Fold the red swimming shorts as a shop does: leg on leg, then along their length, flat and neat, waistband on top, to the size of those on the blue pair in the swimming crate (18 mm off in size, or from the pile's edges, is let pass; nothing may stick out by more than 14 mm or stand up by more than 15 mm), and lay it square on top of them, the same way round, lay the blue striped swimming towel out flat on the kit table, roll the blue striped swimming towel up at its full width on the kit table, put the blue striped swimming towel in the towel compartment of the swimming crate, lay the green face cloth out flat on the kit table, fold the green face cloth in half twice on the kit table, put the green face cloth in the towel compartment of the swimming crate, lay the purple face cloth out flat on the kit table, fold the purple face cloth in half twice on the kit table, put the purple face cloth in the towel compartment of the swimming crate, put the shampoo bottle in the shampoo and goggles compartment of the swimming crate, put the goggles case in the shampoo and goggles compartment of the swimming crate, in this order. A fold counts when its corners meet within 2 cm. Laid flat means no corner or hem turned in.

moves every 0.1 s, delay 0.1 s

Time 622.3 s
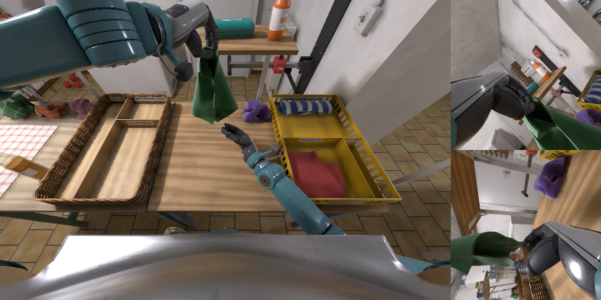C557 R499599340415460535511551585036t515522624i521572625m504572625e576604242 L489538349528580553462560430003t518460622i522442625m504441625e395529295 E500557

hold
hold
hold
hold
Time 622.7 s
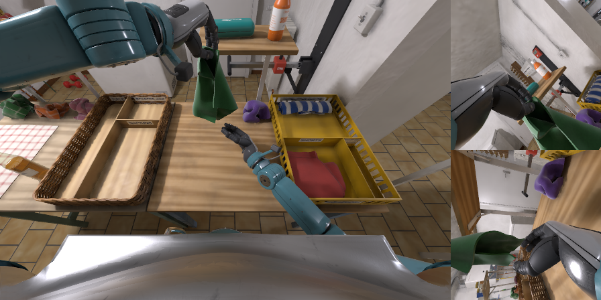C557 R499599340415460535511551585036t515522624i521572625m504572625e576604242 L489538349528580553462560430003t518460622i522442625m504441625e395529295 E500557

hold
hold
hold
hold
hold
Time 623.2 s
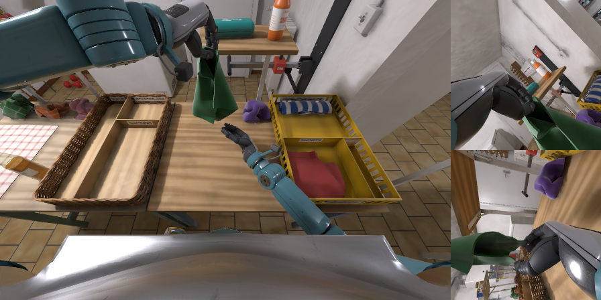C557 R499599340415460535511551585036t515522624i521572625m504572625e576604242 L489538349528580553462560430003t518460622i522442625m504441625e395529295 E500557

hold
hold
hold
hold
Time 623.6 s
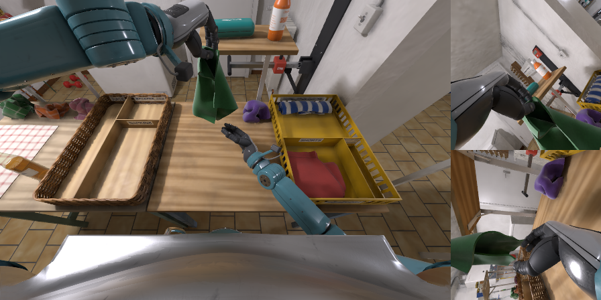C557 R499599340415460535511551585036t515522624i521572625m504572625e576604242 L489538349528580553462560430003t518460622i522442625m504441625e395529295 E500557

hold
hold
hold
hold
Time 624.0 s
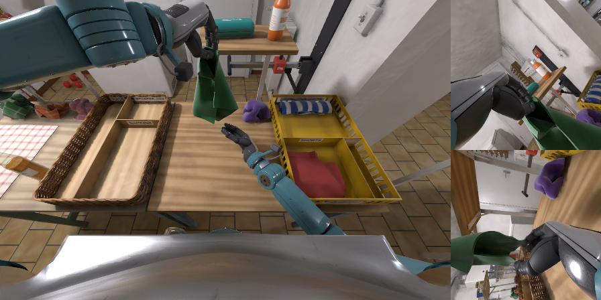C557 R499599340415460535511551585036t515522624i521572625m504572625e576604242 L489538349528580553462560430003t518460622i522442625m504441625e395529295 E500557

hold
hold
hold
hold
hold
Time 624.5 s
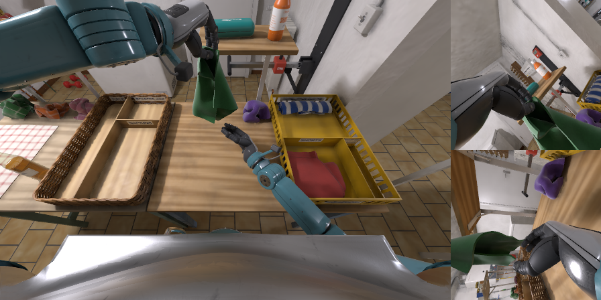C557 R499599340415460535511551585036t515522624i521572625m504572625e576604242 L489538349528580553462560430003t518460622i522442625m504441625e395529295 E500557

hold
R491495506
R482490511
R479488512
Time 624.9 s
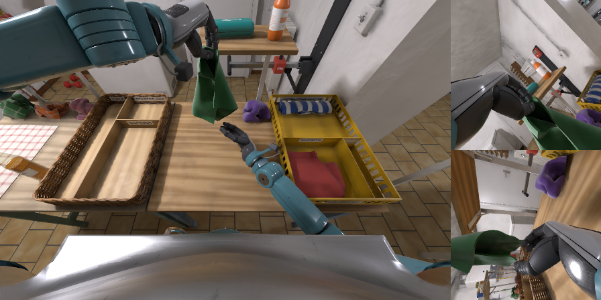C557 R496597341415460535511551585036t515522624i521572625m504572625e574605243 L489538349528580553462560430003t518460622i522442625m504441625e395529295 E500557

R482490511
R486492509
R489494507
R492496505
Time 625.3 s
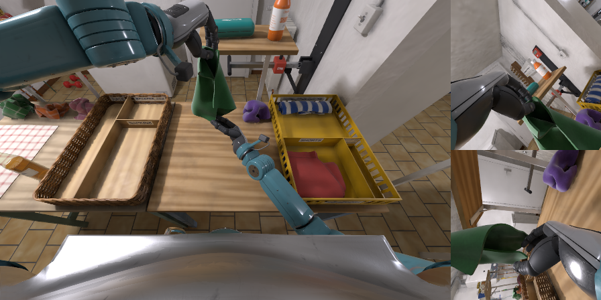C557 R489593345415460535511551585036t515522624i521572625m504572625e565605246 L489538349528580553462560430003t518460622i522442625m504441625e395529295 E500557

R495497503
hold
hold
R499500500
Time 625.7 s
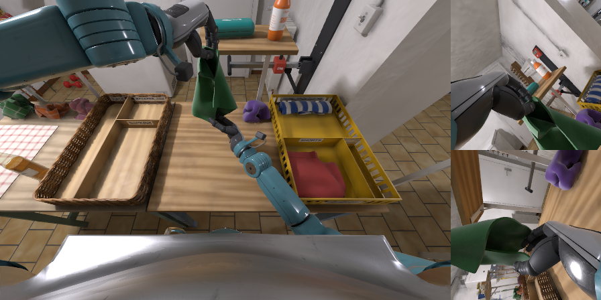C557 R488592347415460535511551585036t515522624i521572625m504572625e563605248 L489538349528580553462560430003t518460622i522442625m504441625e395529295 E500557

Rt500505500i500495500m500495500
hold
Rt500505500i500495500m500495500
Rt500505500i500495500m500495500
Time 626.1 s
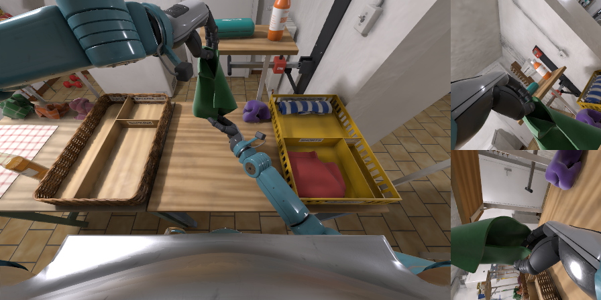C557 R487592347415460535511551585027t515526624i521568625m504568625e562605248 L489538349528580553462560430003t518460622i522442625m504441625e395529295 E500557

Rt500504500i500495500m500495500
Rt500504500i500495500m500495500
Rt500504500i500495500m500495500
Rt500504500i500495500m500495500
